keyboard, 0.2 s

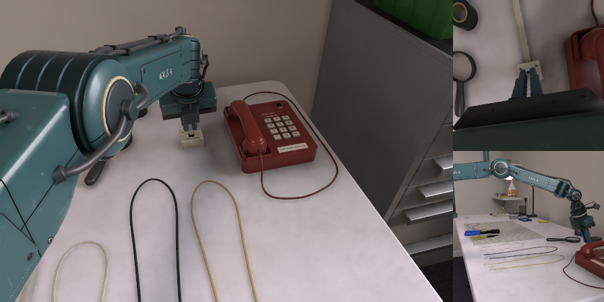R -96 432 567, -9 92 38, 97 0 23, 8. Camera 489, -2 67 74, 100 3 0

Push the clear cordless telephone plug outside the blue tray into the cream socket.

> a1 f4 w2 x8
